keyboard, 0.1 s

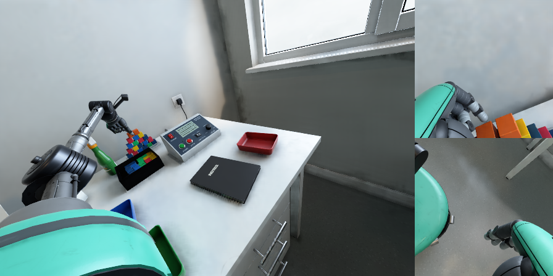R 132 599 -444, -24 94 -23, 67 33 66, 96, tips 15 -12 123, 21 106 124, 4 106 125, -13 107 122, -28 104 102. L -505 232 687, 10 97 24, 73 9 -67, 21, tips 15 -22 124, 15 -72 125, 7 -43 73, -10 -41 65, -21 -39 59. Base. Head 48 15. Camera 1115, -14 48 86, 96 28 0

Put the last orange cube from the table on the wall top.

L> d1 r7 s1 x1
